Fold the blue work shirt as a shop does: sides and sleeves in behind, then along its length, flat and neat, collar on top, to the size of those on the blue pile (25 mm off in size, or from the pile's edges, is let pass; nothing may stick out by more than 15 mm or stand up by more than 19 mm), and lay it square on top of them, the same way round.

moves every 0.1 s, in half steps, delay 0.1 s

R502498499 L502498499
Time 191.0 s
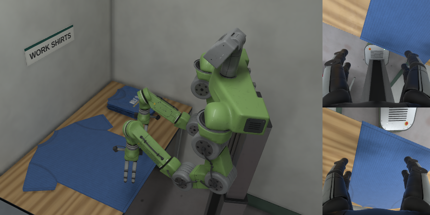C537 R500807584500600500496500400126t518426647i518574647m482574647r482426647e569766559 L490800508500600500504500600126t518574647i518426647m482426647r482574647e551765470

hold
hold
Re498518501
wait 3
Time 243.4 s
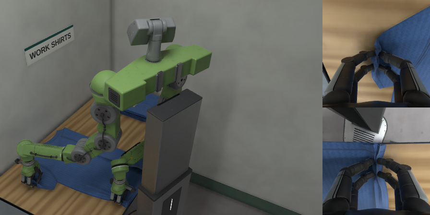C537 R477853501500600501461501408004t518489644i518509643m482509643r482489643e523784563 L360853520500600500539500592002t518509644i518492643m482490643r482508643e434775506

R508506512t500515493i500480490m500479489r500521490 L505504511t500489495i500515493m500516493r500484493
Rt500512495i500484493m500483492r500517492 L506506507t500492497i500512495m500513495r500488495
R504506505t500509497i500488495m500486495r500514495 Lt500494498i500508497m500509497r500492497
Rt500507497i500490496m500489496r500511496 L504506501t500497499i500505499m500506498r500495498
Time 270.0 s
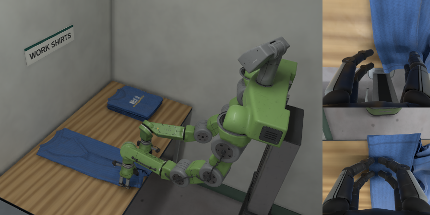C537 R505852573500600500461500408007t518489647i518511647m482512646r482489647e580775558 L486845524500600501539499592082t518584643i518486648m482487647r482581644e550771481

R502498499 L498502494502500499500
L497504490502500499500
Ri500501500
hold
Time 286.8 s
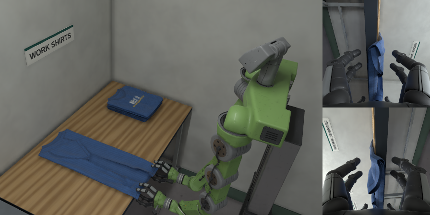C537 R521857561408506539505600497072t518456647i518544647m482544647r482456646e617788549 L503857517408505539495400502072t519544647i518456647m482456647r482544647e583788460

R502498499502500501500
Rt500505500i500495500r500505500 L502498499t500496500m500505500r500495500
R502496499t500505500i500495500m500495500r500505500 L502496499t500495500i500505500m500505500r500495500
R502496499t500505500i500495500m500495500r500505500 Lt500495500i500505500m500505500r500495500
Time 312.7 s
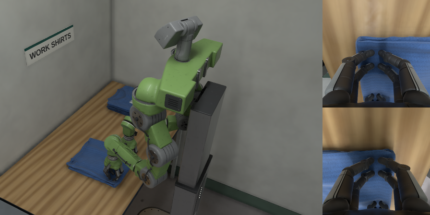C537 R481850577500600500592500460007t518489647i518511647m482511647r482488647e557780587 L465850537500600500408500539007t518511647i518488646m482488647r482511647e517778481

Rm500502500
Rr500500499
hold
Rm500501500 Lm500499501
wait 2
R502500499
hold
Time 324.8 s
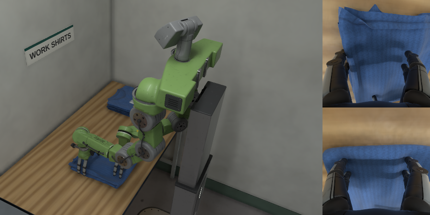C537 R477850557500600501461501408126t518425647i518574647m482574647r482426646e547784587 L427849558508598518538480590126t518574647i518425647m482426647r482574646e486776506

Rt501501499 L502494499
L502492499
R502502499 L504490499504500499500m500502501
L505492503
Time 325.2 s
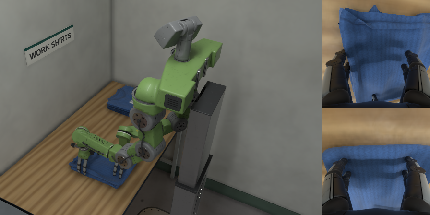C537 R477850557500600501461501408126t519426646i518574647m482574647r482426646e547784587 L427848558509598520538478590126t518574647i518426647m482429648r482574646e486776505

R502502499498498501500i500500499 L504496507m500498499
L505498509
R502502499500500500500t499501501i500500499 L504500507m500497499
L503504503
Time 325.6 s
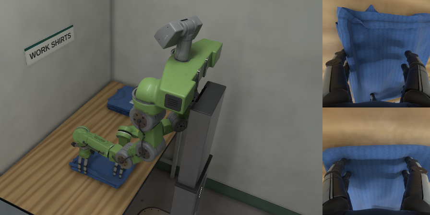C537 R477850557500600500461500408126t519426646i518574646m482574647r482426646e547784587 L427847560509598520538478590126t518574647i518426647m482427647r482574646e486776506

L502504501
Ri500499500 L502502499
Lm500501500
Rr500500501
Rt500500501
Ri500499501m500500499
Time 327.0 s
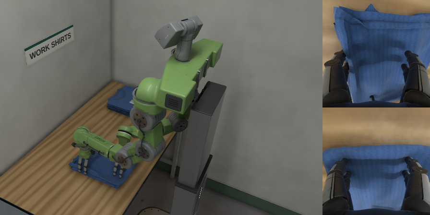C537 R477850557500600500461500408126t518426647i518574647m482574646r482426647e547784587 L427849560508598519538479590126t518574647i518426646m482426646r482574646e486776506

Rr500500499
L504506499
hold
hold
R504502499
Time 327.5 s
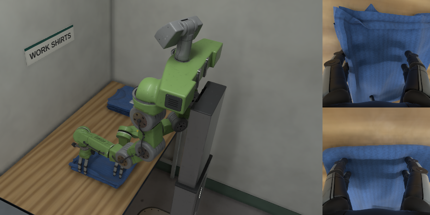C537 R477850557500600500461500408126t519426647i518574647m482574647r482426646e547784587 L427849560508598519538479590126t518574647i518425646m482426646r482574646e486776506

R506502498 Li500501501
R508500498t500500499
R508500498r500500501 Lm500501501
R508502498
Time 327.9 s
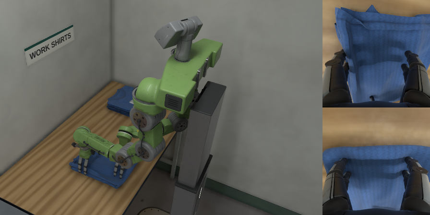C537 R478850556500600500461500408126t519426646i518574647m482574647r482426646e548784587 L427849560508598519538479590126t518574647i518426647m482426646r482574646e486776506

R509502495t499500500
R509502495
R508500498
R506500498 Lm500501500
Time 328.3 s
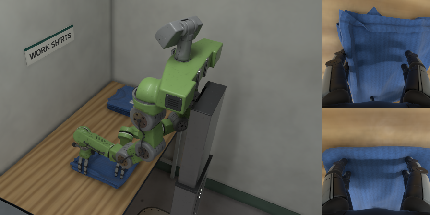C537 R479850556500600500461500408126t518426646i518574647m482574647r482426647e549784588 L427849560508598519538480590126t518574647i518426647m482426647r482574646e486776506

R506502498
Rt501500501
Li500501500
hold
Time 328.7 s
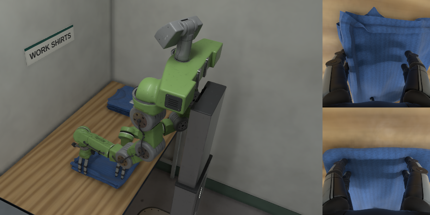C537 R479851556500600500461500408126t518426647i518574647m482574647r482426647e549784588 L427849560508598519538480590126t518574647i518426647m482426646r482574646e486776506

hold
R502496499m500499500 L500496494
R501492498i500499501r500501500 L498488488
R501490498 L496482487
R502488499 L497476489i500499500
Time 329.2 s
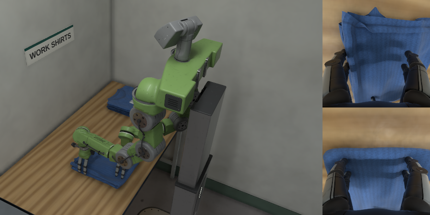C537 R479850556500600500461500408126t518426647i518574647m482573647r482426647e549783588 L427848559508598520538479590126t518574647i518427647m482427647r482574646e487776505

R502486499m500501500r500499500 L497474497500502500500m500499500
R502486499i500500499 L495476506496502501500
R500488500 L487476512494500502500
R498490501i500501499 L481476520494500502500
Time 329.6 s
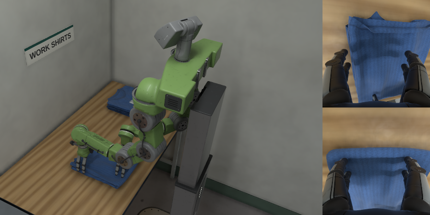C537 R480847555500600500462500408126t519426647i518573647m482574647r482426647e549783588 L425842558508598519538480590126t518574647i518425647m482426647r482574646e485775507

R500492500 L476478524495500504500
R500496500 L476484526495500504500
R498498501 L479492527495500504500
R494498502 L480496529495500504500
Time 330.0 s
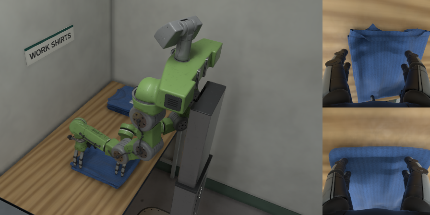C537 R479845556500600500462500408126t519426647i518574646m482574647r482426647e549783588 L420839564506599514539484591126t518574647i518425647m482426647r482574646e479772512

R490500503 L481500533495500504500
R489500505 L480500539495500506500
R487500506 L481500541495500506500
R485498507 L481500541495500506500
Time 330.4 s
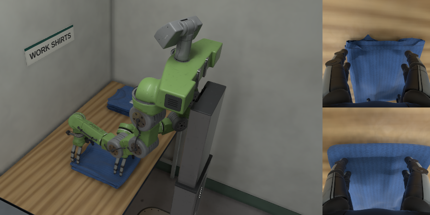C537 R477845557500600500462500408126t519426647i518574646m482574647r482426647e547783587 L415839572503599510539489591126t518574647i518425647m482426647r482574646e473769519

R485498507 L482500539497500505500
R485500507 L484502538497500505500
R487500506 L486502536495498506500
R489500503 L489502533495498506500
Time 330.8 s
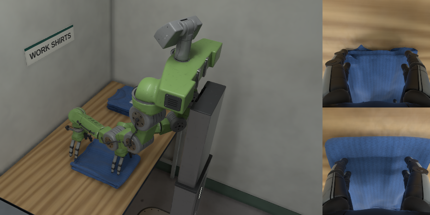C537 R473845558500600500462500408126t519426647i518574646m482574647r482426647e545783586 L411840580500600507539494592126t518574647i518425647m482426647r482574646e468765527

R490498503 L491504526497500505500
R492498502 L491506519497500505500
R496500501 L494506514
R498502501 L497510509
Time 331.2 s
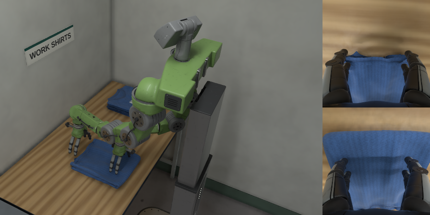C537 R471845559500600500462500408126t519426647i518574646m482574647r482426647e543783585 L408841586497600503539498592126t518574647i518425647m482426647r482574646e465762532

R498506501 L498518507501500502500
R500508500 L497524505
R500508500 L497524505
R500508500 L499522502
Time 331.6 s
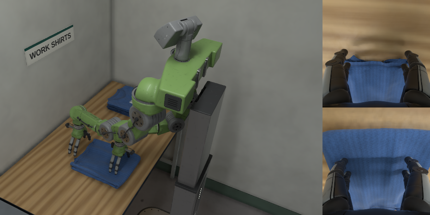C537 R470847559500600500461500408126t519426647i518574646m482574647r482426647e543783585 L407846588496600503539498592126t518574647i518425647m482426647r482574646e463761535

L502514501
hold
R501500498
L501498498
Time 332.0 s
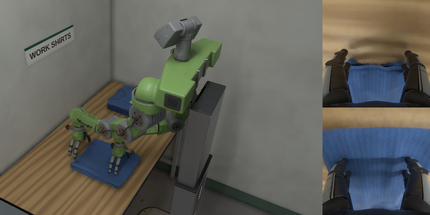C537 R470848560500600500461500408126t519426647i518574646m482574647r482426647e543784585 L407848588496600503539498592126t518574647i518425647m482426647r482574646e462760535

hold
R502502499 L501498498502502499500
R502504499 L501500498504502499500
R502504499 L500502500506500498500
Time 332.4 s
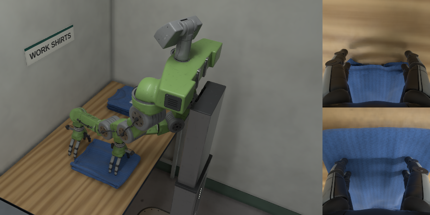C537 R470848560500600500462500408126t519426647i518574646m482574647r482426647e543784585 L407848588496600504540497592126t518574647i518425647m482426647r482574646e462761534

R502504499500502500500 L500502500506500498500
R501506498 L501500498506500498500
R501506498 L501500498508500498500
R502506499 L501502498
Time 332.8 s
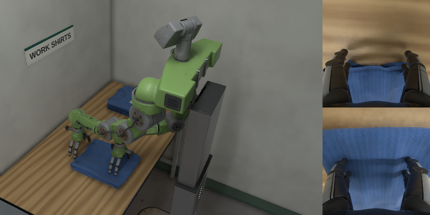C537 R470850559500600500461500408126t519426647i518574646m482574647r482426647e543784585 L407849588498600509539493592126t518574647i518425647m482426647r482574646e462762533

R502504499 L501502498504500499500
hold
hold
Rt500500499m500499500
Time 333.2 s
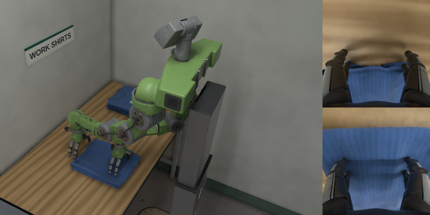C537 R470850559500600500461500408126t519426647i518574646m482574647r482426647e543784585 L407849588499599511539490591126t518574647i518425647m482426647r482574646e462762532

Rr500501500
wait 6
L503500497
Rt500500501 L503502497
L502504499
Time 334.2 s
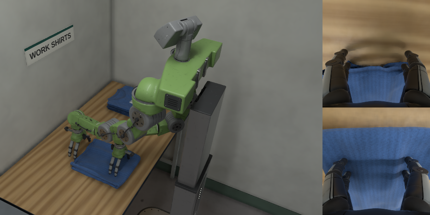C537 R470850559500600500461500408126t519426646i518574646m482574646r482426647e543784585 L407850588499599511539490591126t518574647i518425647m482426647r482574646e462763532

Ri500500501 L502506499
Rt500501500 L502506499
Rr500501500 L502506499
L501506498m500501500
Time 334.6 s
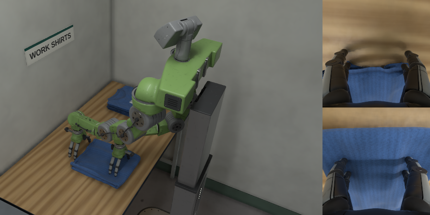C537 R470850559500600500461500408126t519426647i518574647m482574646r482426647e543784585 L407851588499599511539490591126t518574647i518425647m482425646r482574646e462762533

hold
hold
Ri500500499 Lm500502501
L503504497
Rr500499500 L503506497
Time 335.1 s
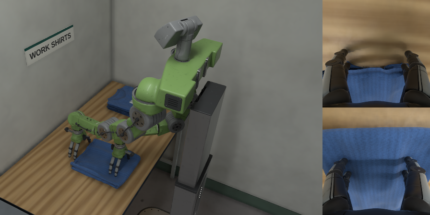C537 R470850559500600500461500408126t519426646i518574647m482574646r482426646e543784585 L407851588498599510539491592126t518574647i518425647m482425646r482574646e461762533

hold
Rm500500501 Lm500503501
hold
hold
hold
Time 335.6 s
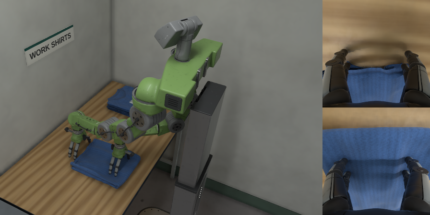C537 R470850559500600500461500408126t519426646i518574646m482574647r482425646e543784585 L407851588498599510539491592126t518574647i518425647m482425646r482574646e461761533

Rm500499500 L503504497504502499500m500503502
R503502497 L503506497
R505502496 Lm500504502
R507500496r500501500
R507500496m500500499 L501506498
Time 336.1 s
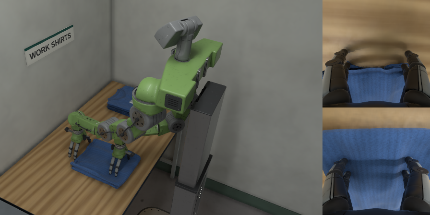C537 R471850559500600500461500408126t519426646i518574646m482574647r482425646e543784585 L407851588498599510540491591126t518574647i518425647m482425646r482574646e461761533

R507500496
R508500498
R508500498
R505500496t499500500 Lm500505502
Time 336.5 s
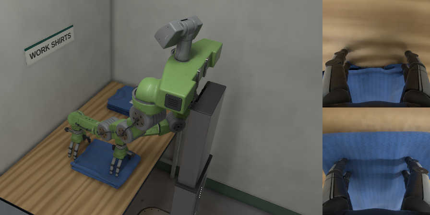C537 R472850559500600500461500408126t519426646i518574646m482574646r482426646e544784585 L407851588498599510539491591126t518574647i518425647m482425646r482574646e461761534

R505500496i500499501
Rm500500501
hold
Rt501500501
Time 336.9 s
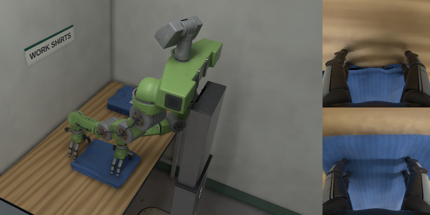C537 R473850558500600500461500408126t517426646i518574647m482574647r482426646e545784586 L407851588498599510539491591126t518574647i518425647m482425646r482574646e461761534

hold
Rm500499500
R500502500
R500504500 Lm500506502
Rt500501499
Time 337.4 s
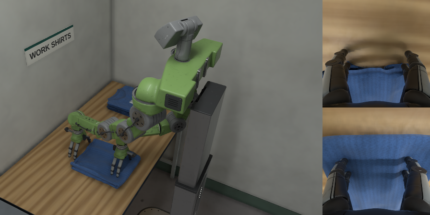C537 R473851558500600500461500408126t518426647i518574647m482574647r482426646e545784585 L407851588498599510539491591126t518574647i518425647m482425646r482574646e461761534

hold
R502502499
Ri500500499
R501504498
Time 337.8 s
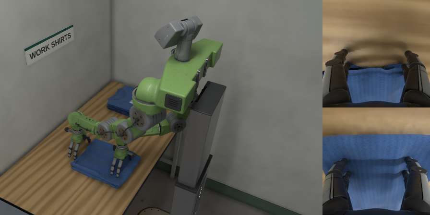C537 R473851558500600500461500408126t518426646i518574647m482574646r482426646e545784585 L407851588498599510539491591126t518574647i518425647m482426646r482574646e461761534

R503504497t501500500
R506502498 Lm500506503
R508502498r500500501
R509504495i500500501
